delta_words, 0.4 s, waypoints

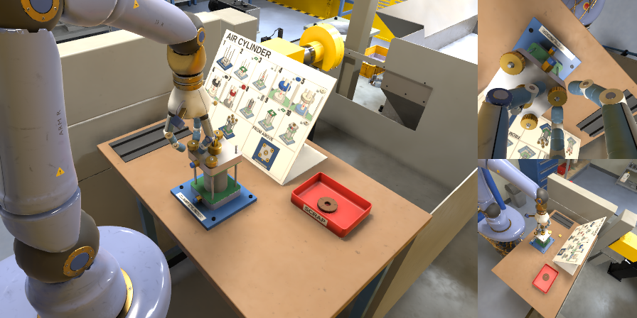R -91 483 639, 0 100 0, -78 0 62, 36, tips 0 -26 147, 22 13 147, -22 13 147. Base. Camera 646, 2 64 77, 100 -3 0

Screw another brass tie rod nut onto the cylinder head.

R right 0 ccw 4 close 7t500504500i496498500m503498500
